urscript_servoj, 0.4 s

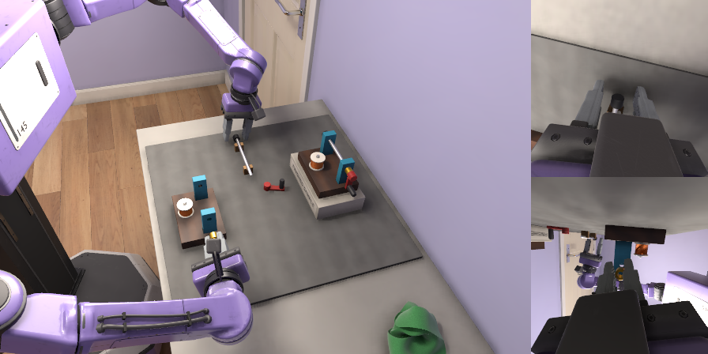R joints 77 48 78 69 11 -92 81, 518 -165 76, -26 91 -33, -90 -35 -26, 15. L joints 98 45 64 91 79 88 -53, 509 226 32, -16 -6 -99, 91 37 -17, 44. Torso joints 758. Base. Camera 635 -656 790, -3 69 -72, 100 8 3
servoj([1.3416, 0.8428, 1.3614, 1.2129, 0.1904, -1.6040, 1.4127]) # right
rq_move(215) # right
servoj([1.7100, 0.7889, 1.1159, 1.5851, 1.3791, 1.5378, -0.9298]) # left
rq_move(134) # left
set_torso([0.758])
set_base([0.000, 0.000, 0.0000])

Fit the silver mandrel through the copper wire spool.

servoj([1.3409, 0.8421, 1.3621, 1.2116, 0.1916, -1.6052, 1.4118]) # right
rq_move(232) # right
servoj([1.7099, 0.7898, 1.1159, 1.5883, 1.3784, 1.5369, -0.9271]) # left
rq_move(229) # left
set_base([0.000, 0.000, -0.0002])
